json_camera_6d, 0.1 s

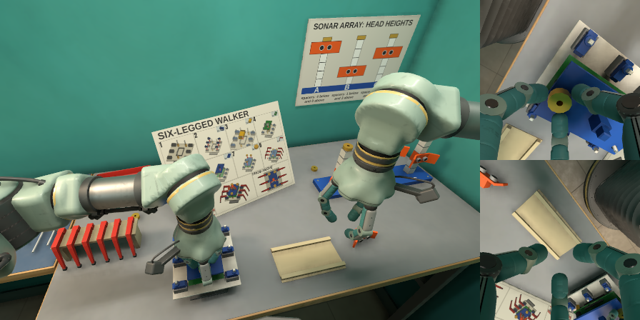R 206 119 463, 0 78 62, -84 34 -43, 30, tips 0 -23 146, 20 12 147, -20 11 147. L -76 223 500, 0 79 62, -97 -14 18, 28, tips 0 22 146, 19 -11 147, -19 -11 147. Base. Head -13 38. Camera 604, 0 -79 -62
{"right": {"position": [0.206, 0.119, 0.463], "rotation": [0.547, 0.520, -0.656, -0.837, 0.338, -0.430], "gripper": 0.030, "thumb": [0.000, -0.023, 0.146], "index": [0.020, 0.012, 0.147], "middle": [-0.020, 0.011, 0.147]}, "left": {"position": [-0.076, 0.223, 0.500], "rotation": [-0.223, 0.600, -0.768, -0.975, -0.139, 0.175], "gripper": 0.028, "thumb": [0.000, 0.022, 0.146], "index": [0.019, -0.011, 0.147], "middle": [-0.019, -0.011, 0.147]}, "base": [0.000, 0.000, 0.000], "head": [-0.231, 0.663]}

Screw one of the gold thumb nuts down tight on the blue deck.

{"right": {"position": [0.206, 0.119, 0.463], "rotation": [0.547, 0.520, -0.656, -0.837, 0.338, -0.430], "gripper": 0.030, "thumb": [0.000, -0.023, 0.146], "index": [0.021, 0.012, 0.146], "middle": [-0.020, 0.011, 0.147]}, "left": {"position": [-0.076, 0.225, 0.501], "rotation": [0.209, 0.601, -0.771, -0.978, 0.128, -0.166], "gripper": 0.028, "thumb": [0.000, 0.021, 0.146], "index": [0.019, -0.011, 0.147], "middle": [-0.019, -0.011, 0.146]}, "base": [0.000, 0.000, 0.000], "head": [-0.233, 0.663]}
